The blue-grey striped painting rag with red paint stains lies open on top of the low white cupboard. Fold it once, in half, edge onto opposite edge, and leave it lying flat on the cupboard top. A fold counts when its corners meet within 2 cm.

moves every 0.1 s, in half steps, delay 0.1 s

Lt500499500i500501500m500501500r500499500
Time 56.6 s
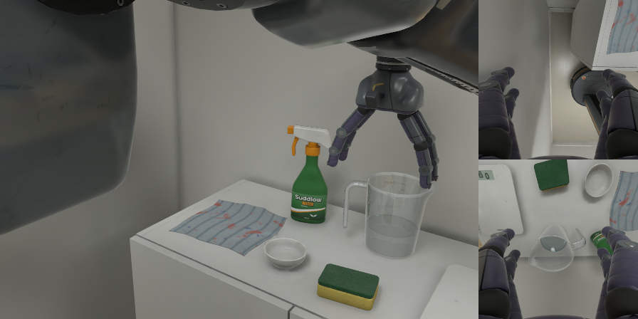C520 R566572449500600500419500559151t522413676i522587676m478587676r478413676e569516341 L415563498500600500581500441151t522588676i522412676m478412676r478588676e351538421

L501500499t500491500i500509500m500509500r500491500
L504502499t500488500i500512500m500512500r500488500e492488503
Lt500489500i500511500m500511500r500489500e489486503
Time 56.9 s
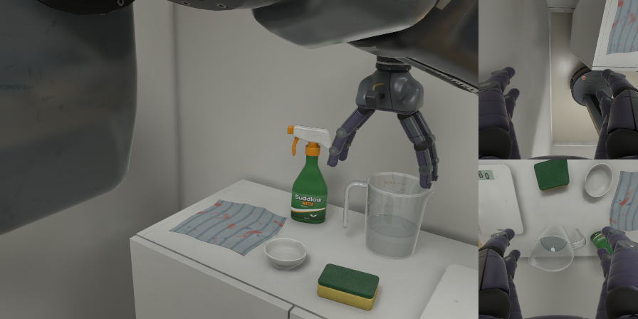C520 R566572449500600500419500559151t522413676i522587676m478587676r478413676e569516341 L415563498500600500581500441151t522585676i522415676m478415676r478585676e351538421

Lt500492500i500511500m500511500r500489500
L500500500t500495500i500511500m500511500r500489500
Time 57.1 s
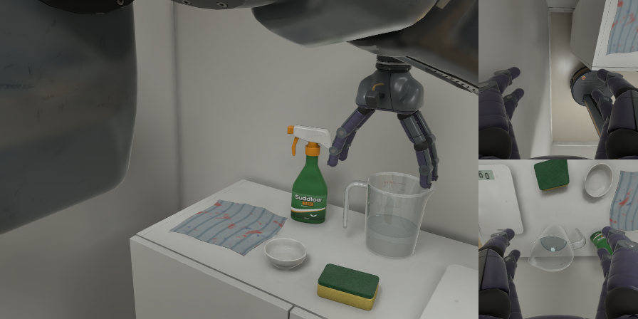C520 R566572449500600500419500559151t522413676i522587676m478587676r478413676e569516341 L415563498500600500581500441133t522576676i522424676m478424676r478576676e349536422

Lt500495500i500511500m500511500r500489500
Lt500494500i500511500m500511500r500489500
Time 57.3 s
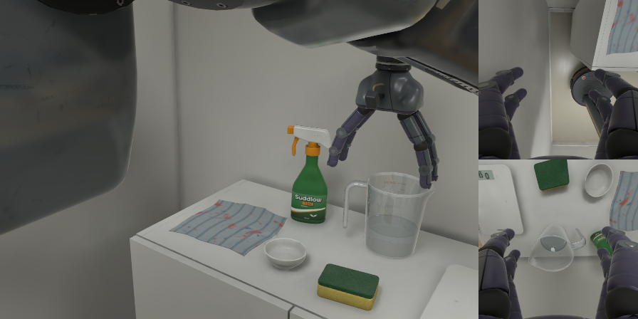C520 R566573449500600500419500559151t522413676i522587676m478587676r478413676e569516341 L415563498500600500581500441123t522572676i522430676m478430676r478570676e349536422

Lt500493500i500511500m500511500r500489500
L501502499t500492500i500511500m500511500r500489500
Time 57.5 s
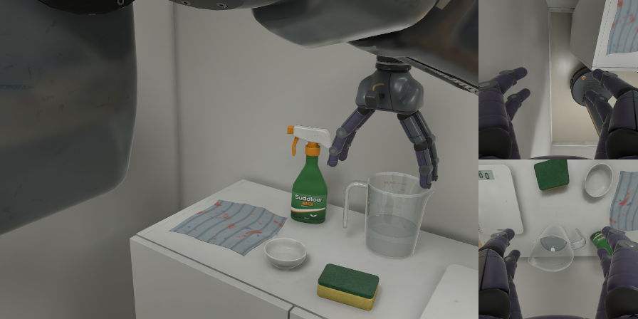C520 R566573449500600500419500559151t522413676i522587676m478587676r478413676e569516341 L415563498500600500581500441113t522569676i522436676m478436676r478564676e349536422

L504506501t500492500i500511500m500511500r500489500
L510516504500498500500t500491500i500512500m500512500r500488500e510512498
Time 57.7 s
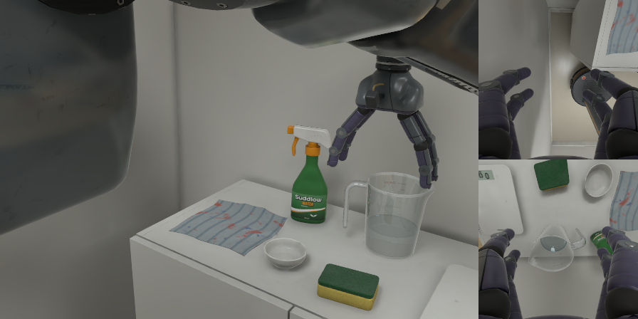C520 R566572449500600500419500559151t522413676i522587676m478587676r478413676e569516341 L416564498500600500581500441099t522563676i522445676m478445676r478555676e350536422

L518528504501494499500t500491500i500512500m500512500r500488500e521524495
L528540505501494499500t500491500i500512500m500512500r500488500e527532493
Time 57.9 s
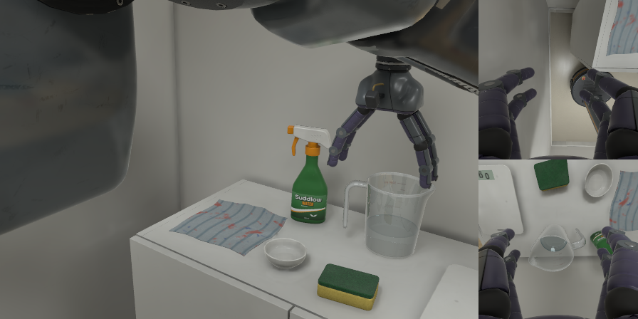C520 R566572449500600500419500559151t522413676i522587676m478587676r478413676e569516341 L416565499500600500581500441090t522559676i522450676m478450676r478550676e350537422

L535550507503494497500t500491500i500512500m500512500r500488500e535536492
L545558505503492497500t500489500i500512500m500512500r500488500e542540491
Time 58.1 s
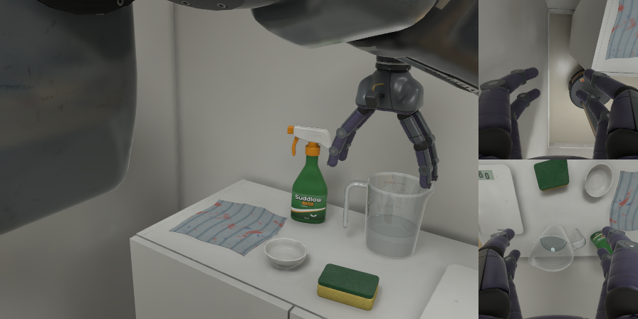C520 R566572449500600500419500559151t522413676i522587676m478587676r478413676e569516341 L419569499501600500582500443077t522553676i522457676m478457676r478543676e353540421

L559562502503492497500t500488500i500512500m500512500r500488500e552544489
L571562499504494499500t500488500i500506500m500506500r500494500e561546489
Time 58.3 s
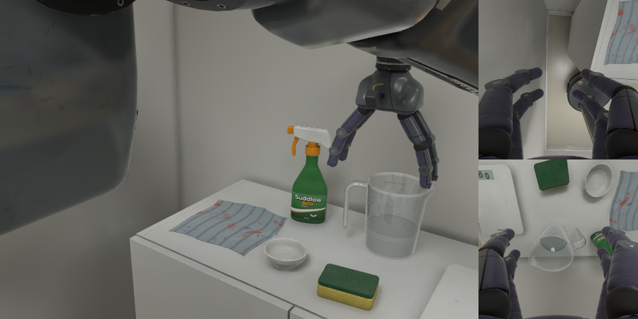C520 R566572449500600500419500559151t522413676i522587676m478587676r478413676e569516341 L426577500502600501584499446060t522545676i522466676m478466676r478534676e361547420

L581562494506496500500t500488500i500505500m500505500r500495500e565544488
L589558492507498498500t500495500e569542486
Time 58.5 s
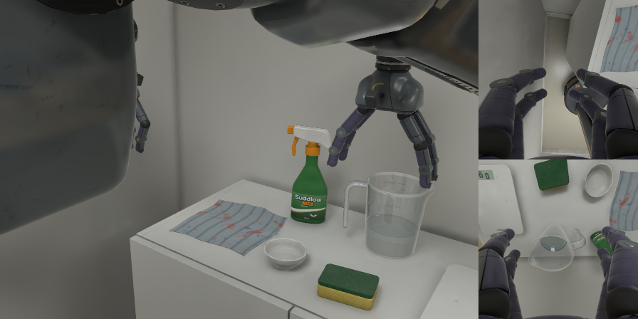C520 R566572449500600500419500559151t522413676i522587676m478587676r478413676e569516341 L431582500502600502585499448050t522539676i522470676m478470676r478530676e365549419

L596550487510498498500t500492498i500514496m500514496r500486496e570538485
L600542486510500498500t500496500i500501500m500501500r500499500e572534486
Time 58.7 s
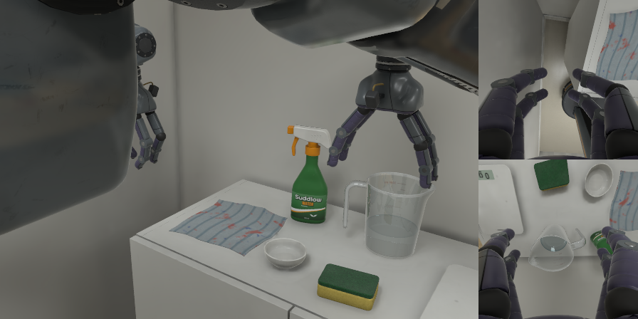C520 R566572449500600500419500559151t522413676i522587676m478587676r478413676e569516341 L441589500503600503586500449043t522533676i522471676m478471676r478529676e372554418

L600534483510502498500t500493499i500508498m500508498r500492498e569528486
L597526480510504498500t500487496i500514495m500514495r500487495e566522486
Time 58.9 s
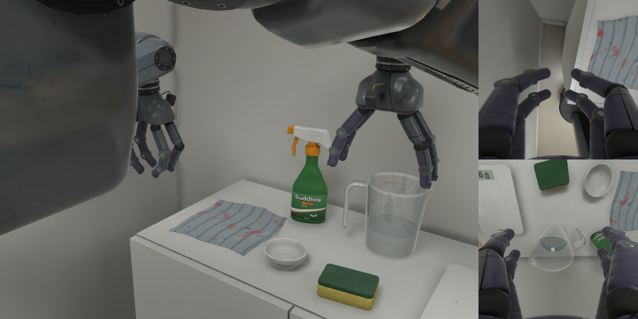C520 R566572449500600500419500559151t522413676i522587676m478587676r478413676e569516341 L452594498503600507586501449032t522530675i522478674m478478674r478522674e380558417

L589518480510504498500t500499500i500496501m500496501r500504501e559518485
L576510482510504498500e551514488
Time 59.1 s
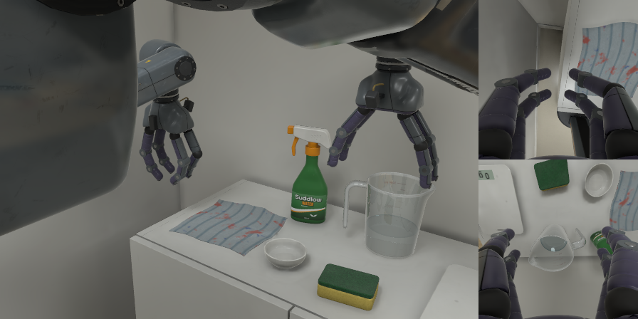C520 R566572449500600500419500559151t522413676i522587676m478587676r478413676e569516341 L463597497503599510585502448025t522525675i522481674m478481674r478519674e388560416

L562504485508502500500e539510491
L545502488506502500500e527506493
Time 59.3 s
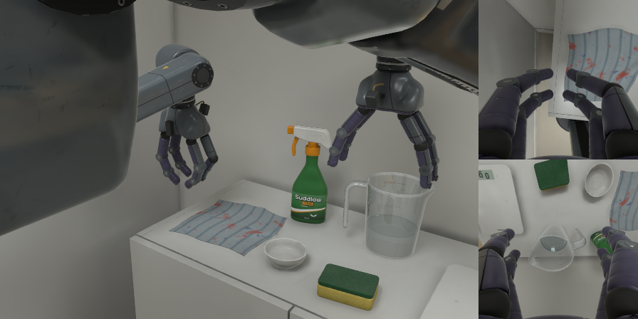C520 R566573449500600500419500559151t522413676i522587676m478587676r478413676e569516341 L471598495504599513585504447028t522525675i522478675m478478675r478522675e394562415

L527500493504502499500
Lr500501500
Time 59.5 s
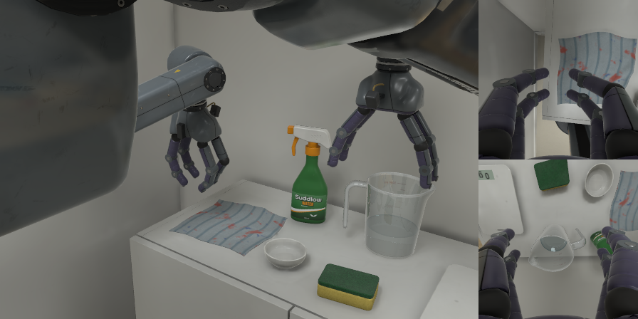C520 R566573449500600500419500559151t522413676i522587676m478587676r478413676e569516341 L477598494503599516584506446035t522527676i522473676m478473676r478527676e398562414

hold
hold
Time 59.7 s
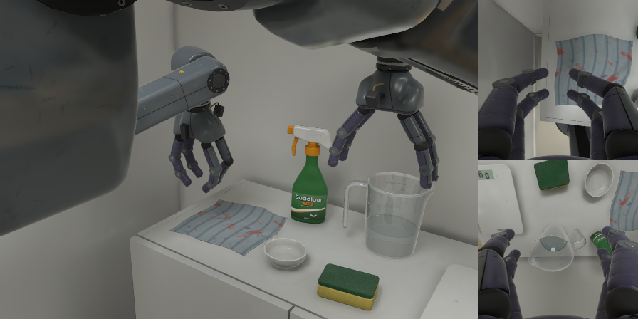C520 R566572449500600500419500559151t522413676i522587676m478587676r478413676e569516341 L478598493504599516584506446035t522527676i522473676m478473676r478527676e398562414

L510510493496500499500
L521522484492500500500
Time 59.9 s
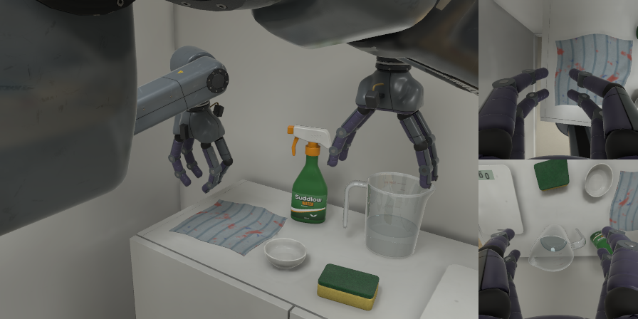C520 R566572449500600500419500559151t522413676i522587676m478587676r478413676e569516341 L478598493504599516584506446035t522527676i522473676m478473676r478527676e398562414

L528536477489500503500
L528546477487498504500
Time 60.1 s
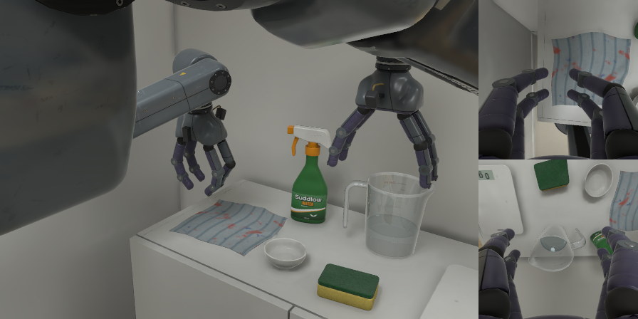C520 R566572449500600500419500559151t522413676i522587676m478587676r478413676e569516341 L480600492504599513584504446035t522527676i522473676m478473676r478527676e400562414

L525550480486498503500
L518550487487498502500
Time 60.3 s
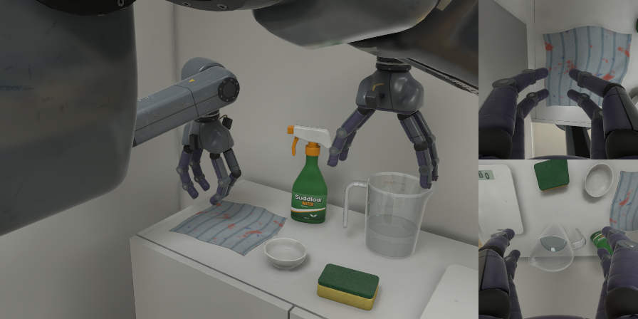C520 R566573449500600500419500559151t522413676i522587676m478587676r478413676e569516341 L483606489502600508584503446035t522527676i522473676m478473676r478527676e403563413

L511544491490500502500
L506534497493500502500
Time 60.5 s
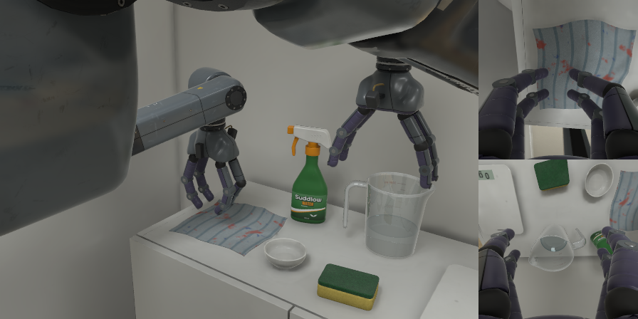C520 R566573449500600500419500559151t522413676i522587676m478587676r478413676e569516341 L485611487501600503585501447035t522527676i522473676m478473676r478527676e406563413

L501526499
L500520500
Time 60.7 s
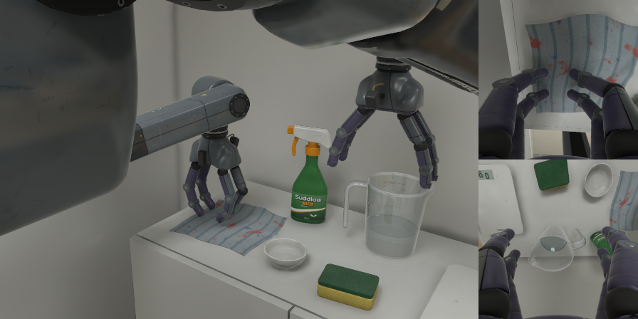C520 R566572449500600500419500559151t522413676i522587676m478587676r478413676e569516341 L486615487500600500585500447035t522527676i522473676m478473676r478527676e408562413

L499512499
Lm500499500
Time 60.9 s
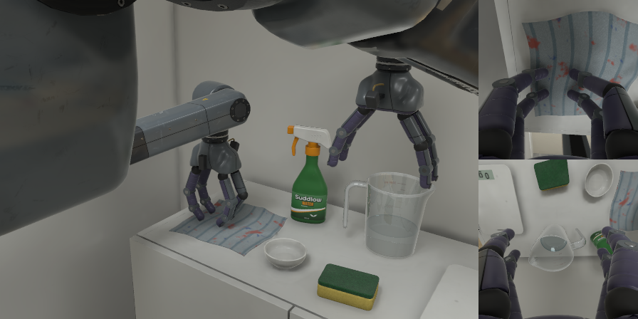C520 R566572449500600500419500559151t522413676i522587676m478587676r478413676e569516341 L486617487500600500585500447035t522527676i522473676m478473676r478527676e408562413

Li500499500
hold
